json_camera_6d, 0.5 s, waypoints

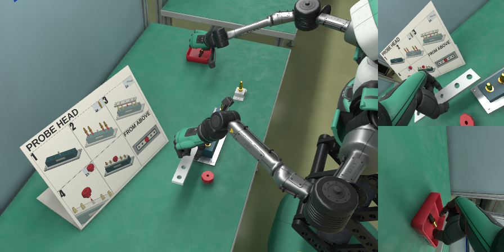R 53 -336 1729, 19 1 98, -96 -19 19, 20, tips 15 22 125, 15 71 125, 7 43 74, -10 40 66, -22 39 59. L -1 87 1213, -1 70 71, 94 24 -23, 17, tips 15 -24 124, 15 -67 125, 7 -45 63, -10 -43 56, -22 -42 51. Base. Camera 1036, 0 -70 -71
{"right": {"position": [0.053, -0.336, 1.729], "rotation": [-0.188, 0.982, 0.027, -0.963, -0.190, 0.189], "gripper": 0.020, "thumb": [0.015, 0.022, 0.125], "index": [0.015, 0.071, 0.125], "middle": [0.007, 0.043, 0.074], "ring": [-0.010, 0.040, 0.066], "little": [-0.022, 0.039, 0.059]}, "left": {"position": [-0.001, 0.087, 1.213], "rotation": [0.334, -0.669, 0.664, 0.942, 0.242, -0.230], "gripper": 0.017, "thumb": [0.015, -0.024, 0.124], "index": [0.015, -0.067, 0.125], "middle": [0.007, -0.045, 0.063], "ring": [-0.010, -0.043, 0.056], "little": [-0.022, -0.042, 0.051]}, "base": [0.000, 0.000, 0.000]}

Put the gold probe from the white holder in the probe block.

{"right": {"position": [0.061, -0.375, 1.661], "rotation": [-0.179, 0.973, -0.146, -0.973, -0.154, 0.170], "gripper": 0.016, "thumb": [0.015, 0.024, 0.125], "index": [0.015, 0.069, 0.125], "middle": [0.007, 0.043, 0.073], "ring": [-0.010, 0.040, 0.066], "little": [-0.022, 0.040, 0.059]}, "left": {"position": [0.000, 0.087, 1.213], "rotation": [0.334, -0.669, 0.664, 0.942, 0.242, -0.230], "gripper": 0.002, "thumb": [0.017, -0.045, 0.118], "index": [0.018, -0.048, 0.119], "middle": [0.007, -0.045, 0.063], "ring": [-0.011, -0.043, 0.055], "little": [-0.022, -0.042, 0.051]}, "base": [0.000, 0.000, 0.000]}
